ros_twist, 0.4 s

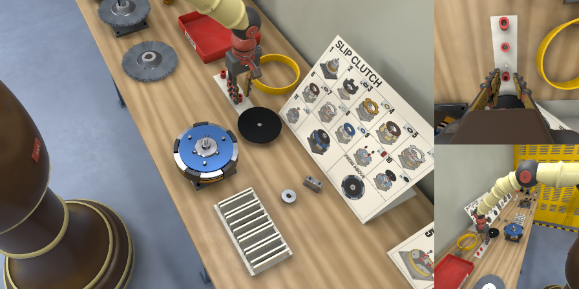R 760 233 43, 0 0 -100, 93 36 0, 32. Base. Camera 609 -535 962, 5 53 -84, 99 -10 0

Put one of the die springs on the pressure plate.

twist: {linear: {x: 0.000, y: -0.001, z: -0.018}, angular: {x: 0.00, y: 0.00, z: 0.00}}
gripper: {position: 0.032}
cmd_vel: {linear: {x: 0.000, y: 0.000}, angular: {z: 0.000}}
